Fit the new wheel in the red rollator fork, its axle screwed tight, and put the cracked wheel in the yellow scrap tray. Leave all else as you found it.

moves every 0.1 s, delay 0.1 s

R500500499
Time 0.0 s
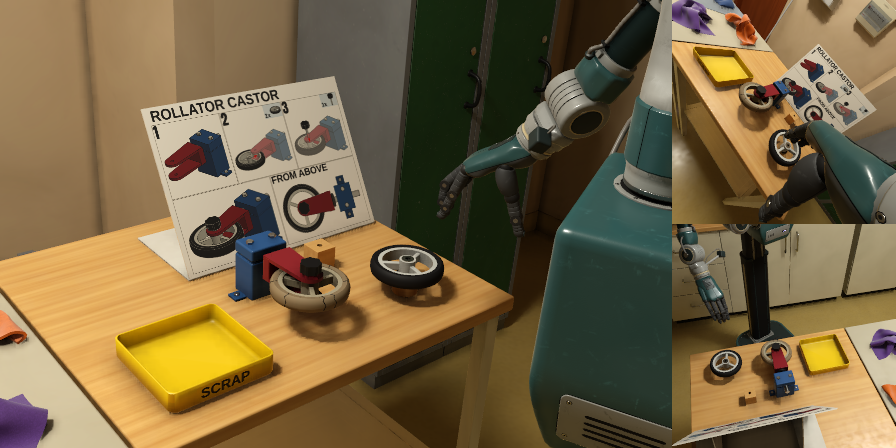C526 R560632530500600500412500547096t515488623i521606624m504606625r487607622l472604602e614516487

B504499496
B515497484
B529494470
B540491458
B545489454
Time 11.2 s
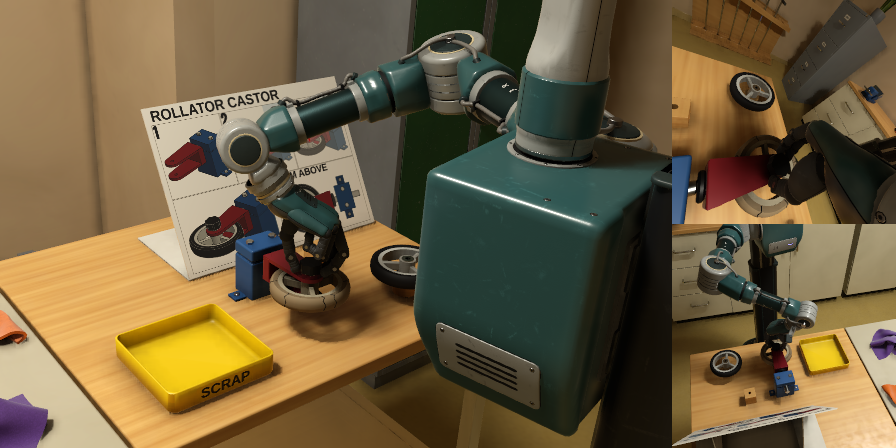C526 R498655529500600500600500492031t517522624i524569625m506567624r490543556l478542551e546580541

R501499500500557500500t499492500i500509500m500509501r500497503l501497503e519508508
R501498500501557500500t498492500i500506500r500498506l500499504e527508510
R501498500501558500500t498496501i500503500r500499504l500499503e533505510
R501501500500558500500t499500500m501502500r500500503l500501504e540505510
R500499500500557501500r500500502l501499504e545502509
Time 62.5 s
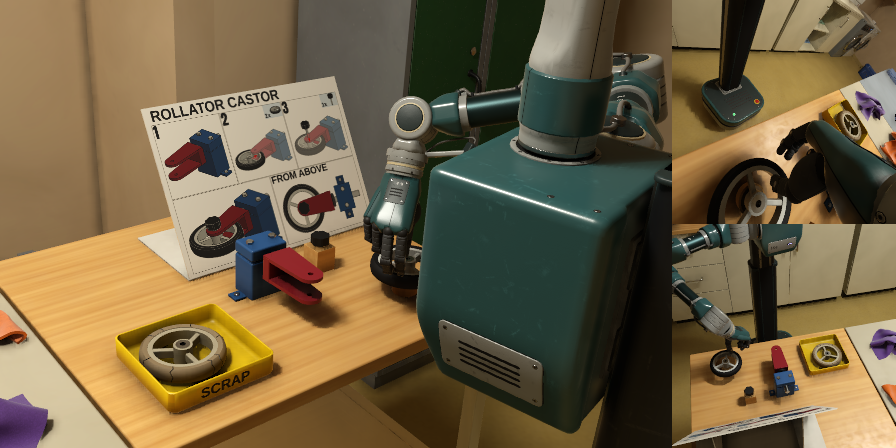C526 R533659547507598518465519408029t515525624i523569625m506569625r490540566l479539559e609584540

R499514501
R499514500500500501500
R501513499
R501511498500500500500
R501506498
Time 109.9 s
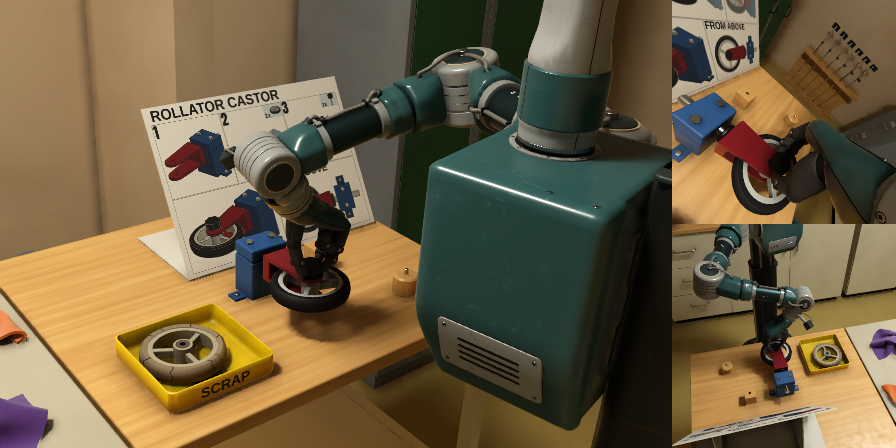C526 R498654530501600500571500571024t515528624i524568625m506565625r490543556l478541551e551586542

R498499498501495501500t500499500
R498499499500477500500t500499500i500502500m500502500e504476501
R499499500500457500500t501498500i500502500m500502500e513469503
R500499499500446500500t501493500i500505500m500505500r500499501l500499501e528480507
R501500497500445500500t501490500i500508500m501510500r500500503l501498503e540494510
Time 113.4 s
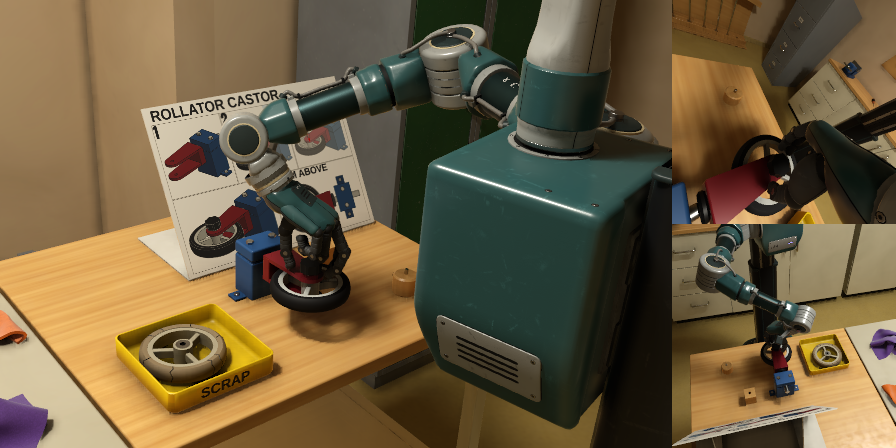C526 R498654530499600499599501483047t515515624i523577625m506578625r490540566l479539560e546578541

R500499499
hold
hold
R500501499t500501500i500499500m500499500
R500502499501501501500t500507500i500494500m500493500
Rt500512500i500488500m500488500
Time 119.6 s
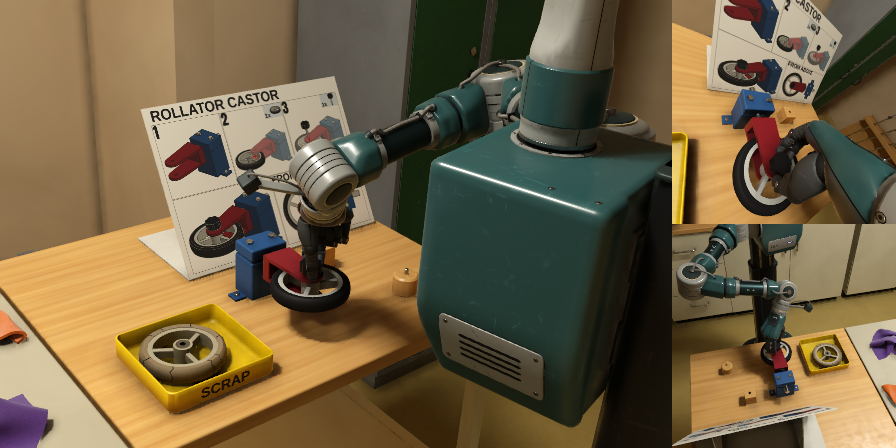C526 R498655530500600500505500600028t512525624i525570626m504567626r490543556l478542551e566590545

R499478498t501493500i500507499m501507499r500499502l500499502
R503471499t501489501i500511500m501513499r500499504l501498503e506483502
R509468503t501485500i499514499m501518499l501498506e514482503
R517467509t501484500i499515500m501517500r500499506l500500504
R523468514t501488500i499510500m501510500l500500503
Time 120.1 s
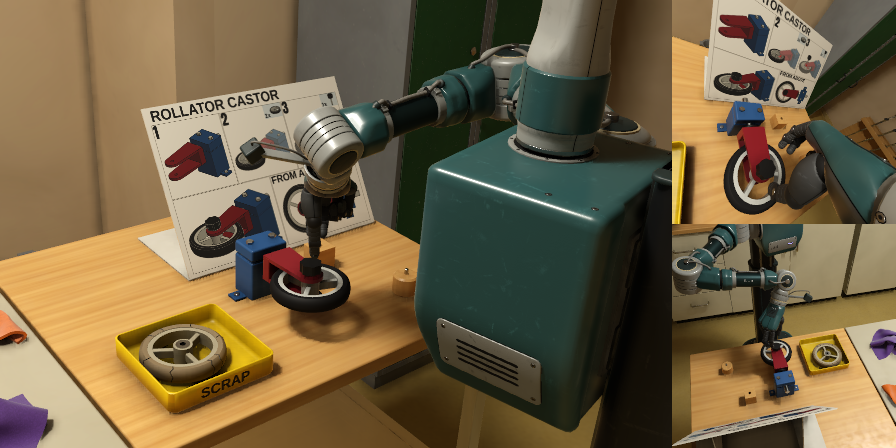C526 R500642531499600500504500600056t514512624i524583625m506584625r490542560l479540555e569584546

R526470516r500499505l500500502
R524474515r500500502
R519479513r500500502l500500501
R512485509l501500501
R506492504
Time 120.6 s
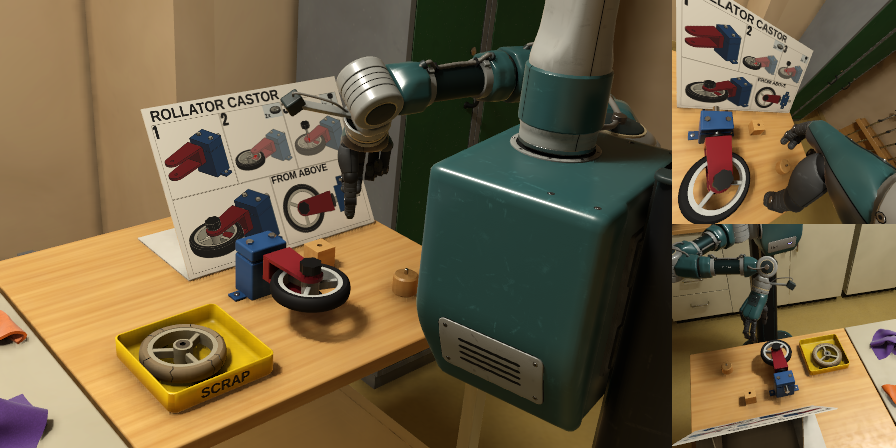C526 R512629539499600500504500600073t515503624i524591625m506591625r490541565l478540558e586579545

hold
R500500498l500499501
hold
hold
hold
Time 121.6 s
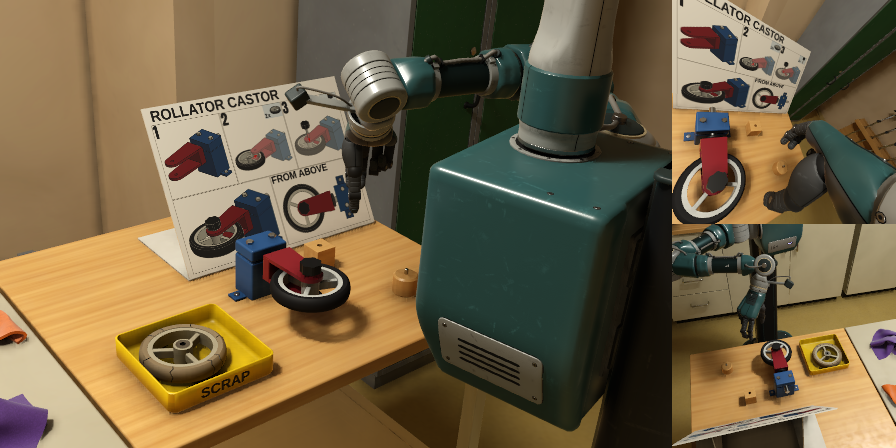C526 R513628540500600500504500600073t515503624i524591625m506591625r490541566l479539560e589579545

done
